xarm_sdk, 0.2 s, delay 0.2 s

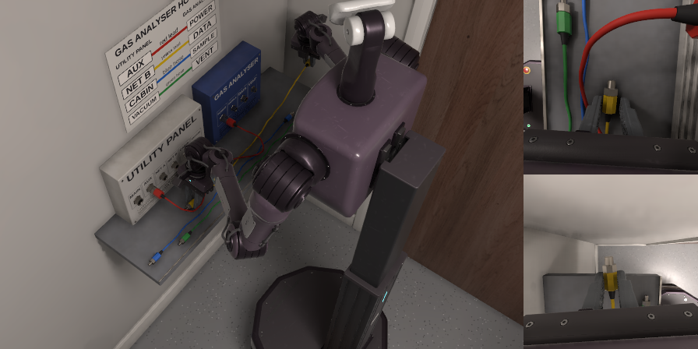R 480 -519 101, 3 -24 -97, -99 -10 0, 17. L 457 137 18, 1 25 -97, 100 -4 0, 25. Base. Camera -293 791 1531, 35 -47 -81, -79 -61 1
right.set_servo_cartesian([480.2, -519.5, 100.6, -179.8, -13.8, -84.1])
right.set_gripper_position(133)
left.set_servo_cartesian([456.7, 136.6, 18.1, -179.9, -14.2, 87.5])
left.set_gripper_position(195)
base.move(0.0, 0.0, 0.0)

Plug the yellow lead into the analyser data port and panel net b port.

right.set_servo_cartesian([480.2, -519.6, 100.6, -179.8, -13.7, -84.1])
right.set_gripper_position(1)
left.set_servo_cartesian([456.2, 139.2, 14.2, -180.0, -14.2, 87.5])
left.set_gripper_position(2)
